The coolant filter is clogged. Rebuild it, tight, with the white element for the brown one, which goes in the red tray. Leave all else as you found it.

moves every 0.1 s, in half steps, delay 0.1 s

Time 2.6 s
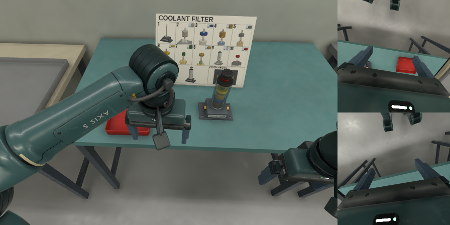C553 R568610280500600499400500509110e635568249 L493601306500600500400500508110e435560259

hold
R500496500 L500496500
R500484500e500484500 L500484500e500484500
R500468500e500466500 L500468500e500466500
R500454500e500456500 L500454500e500456500
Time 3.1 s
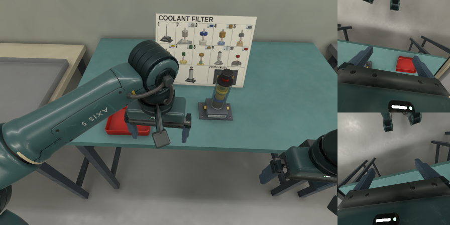C553 R568607280500600499400500509110e635567249 L493599306500600500400500508110e435559259

R500446500e497454499 L500446500e503454501
R500448500e497456499 L500448500e503456501
R500458500e500458500 L500458500e500458500
R500462500e500460500 L500462500e500458500
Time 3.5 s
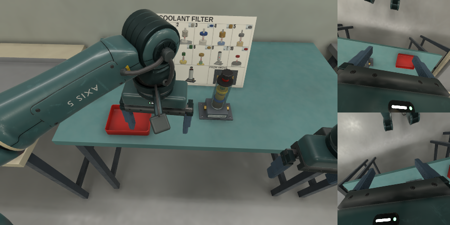C553 R568596280500600500400500509110e635557249 L493588306500600500400500508110e436549259

R500462500e500460500 L500462500e500460500
R500462500e500462500 L500462500e500460500
R500462500e500460500 L500462500e498460501
R500470500e503462501 L500470500e497462502
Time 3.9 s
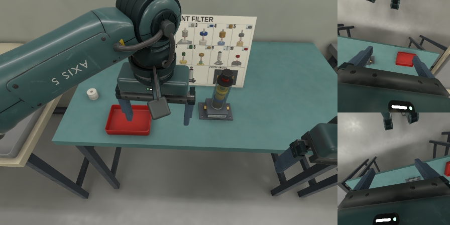C553 R568588280500600499400500509110e635548249 L493579306500600500400500508110e436540259

R500486500e503478501 L500486500e497476502
hold
hold
hold
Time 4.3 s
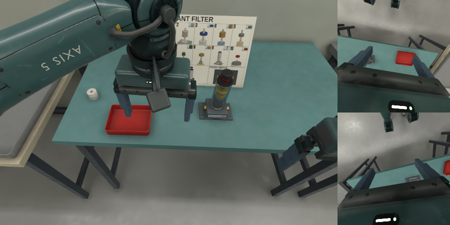C553 R568585280500600499400500509110e635543250 L493577306500600500400500508110e435535259

hold
hold
B506497501
B517492502
B531486504
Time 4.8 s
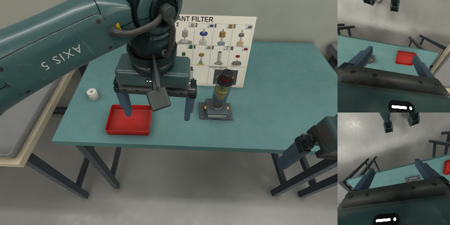C553 R568585281500600500400500509110e636543250 L493576306501600500400501508110e436535260

B543481505
B550478506
B552476506
B549477506
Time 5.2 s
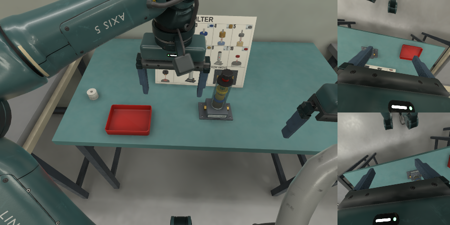C553 R577585300500600500400500508110e644543268 L502576324500600500400500507110e444535274

B542481505
B532486504
B519491503
hold
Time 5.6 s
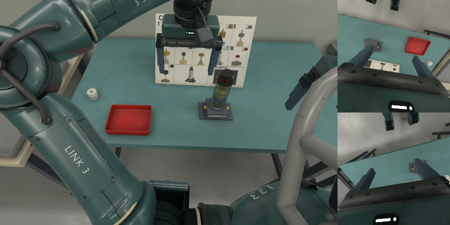C553 R585585317500600499400500506110e653543288 L509577341500600500400500505110e453535291

hold
hold
hold
hold
